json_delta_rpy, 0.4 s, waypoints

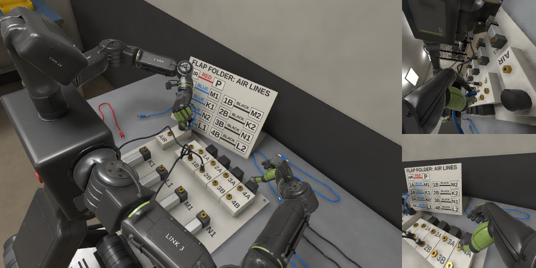R 468 -333 158, -11 67 -73, 99 17 1, 60, tips 15 10 125, 21 84 125, 4 85 125, -12 85 122, -28 87 110. L 441 5 125, 6 -64 -77, 94 30 -18, 2, tips 16 -36 124, 16 -59 125, 6 -45 62, -10 -43 56, -22 -42 51. Base. Camera -28 -564 826, 48 51 -71, 76 -64 6

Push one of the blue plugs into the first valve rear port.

{"right": {"position": {"x": 0.0, "y": -0.1, "z": 0.0}, "thumb": {"thumb_x": 0.2, "thumb_y": -0.1, "thumb_z": 0.0}, "index": {"index_x": 0.0, "index_y": -0.3, "index_z": 0.0}, "middle": {"middle_x": 0.0, "middle_y": 0.1, "middle_z": 0.0}, "ring": {"ring_x": 0.0, "ring_y": 0.1, "ring_z": 0.0}}, "left": {"position": {"x": -2.5, "y": -42.2, "z": -9.8}, "rotation": {"roll": -6.2, "pitch": -8.6, "yaw": -12.4}, "grip": 0.00, "thumb": {"thumb_x": -1.4, "thumb_y": -12.8, "thumb_z": -4.8}, "index": {"index_x": 2.3, "index_y": 14.9, "index_z": -5.4}, "middle": {"middle_x": 0.0, "middle_y": 0.0, "middle_z": -0.1}, "ring": {"ring_x": -0.2, "ring_y": -0.3, "ring_z": -0.3}, "little": {"little_x": 0.4, "little_y": 0.0, "little_z": 0.0}}, "base": {"forward": 0.1, "left": 0.2, "turn_left": 0.0}}
